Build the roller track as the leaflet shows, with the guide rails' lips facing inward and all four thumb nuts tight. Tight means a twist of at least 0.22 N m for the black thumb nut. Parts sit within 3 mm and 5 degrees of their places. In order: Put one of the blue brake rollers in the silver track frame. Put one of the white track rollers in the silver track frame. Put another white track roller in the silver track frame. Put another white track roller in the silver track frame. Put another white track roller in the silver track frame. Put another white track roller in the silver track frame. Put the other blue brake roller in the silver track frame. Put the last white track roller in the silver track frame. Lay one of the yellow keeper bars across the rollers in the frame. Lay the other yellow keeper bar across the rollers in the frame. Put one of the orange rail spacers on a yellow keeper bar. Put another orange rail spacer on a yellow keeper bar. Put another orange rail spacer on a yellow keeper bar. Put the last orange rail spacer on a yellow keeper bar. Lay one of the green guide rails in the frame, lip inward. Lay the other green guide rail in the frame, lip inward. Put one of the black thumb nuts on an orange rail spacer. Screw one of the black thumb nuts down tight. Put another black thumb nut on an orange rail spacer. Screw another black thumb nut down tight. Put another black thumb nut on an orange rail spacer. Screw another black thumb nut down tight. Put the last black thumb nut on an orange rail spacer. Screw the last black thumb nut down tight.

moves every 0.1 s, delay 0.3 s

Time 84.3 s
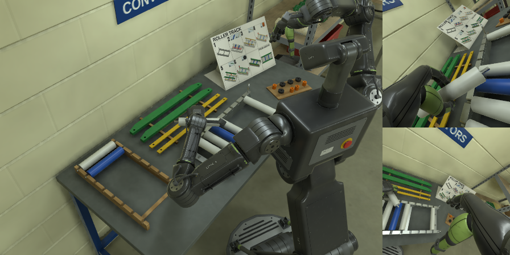C543 R587653524500600500456500590096t515488623i521606624m504606625r487607622l472604602e656630545 L519752531502594535496535406032t515478624i524431625m506431625r490457556l478458550e500729420

L524498511501506500500
hold
L503498501
hold
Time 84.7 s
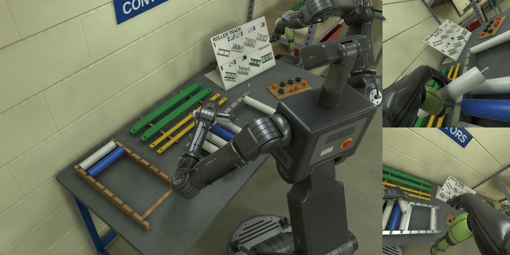C543 R587653524500600500456500590096t515488623i521606624m504606625r487607622l472604602e656629545 L533752539507593535483536408032t515478624i524431625m506431625r490457556l478458550e502735430

hold
Le495494501
Le487482501
Le482474501
